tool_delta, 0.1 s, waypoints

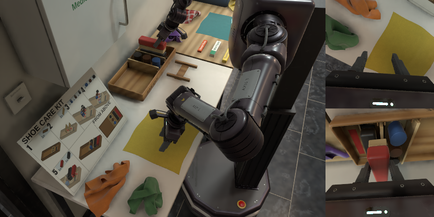R -24 876 1260, -46 86 20, -41 -1 -91, 43. L 0 887 634, -34 94 0, 2 0 100, 59. Base. Camera 1781, 0 74 67, 100 0 0

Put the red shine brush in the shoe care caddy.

R500477501498500495492 L500500500500500500500 B500500500
